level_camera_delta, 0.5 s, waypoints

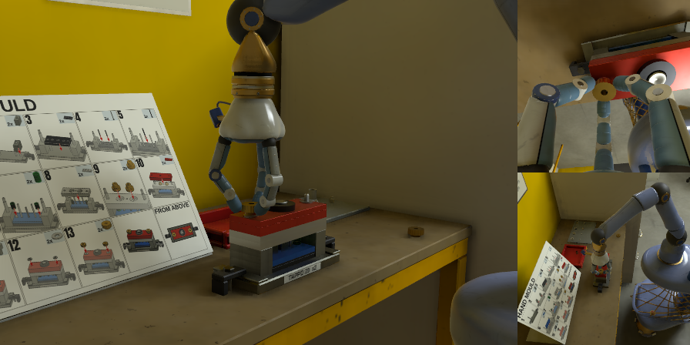R -9 177 812, -1 100 1, 99 1 13, 26, tips 0 -21 147, 18 11 147, -18 10 146. Base. Camera 295, 0 16 99, 100 -1 0

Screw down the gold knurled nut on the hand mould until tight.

R500500500501376500507t500496500i503502499m497502500 B500500500
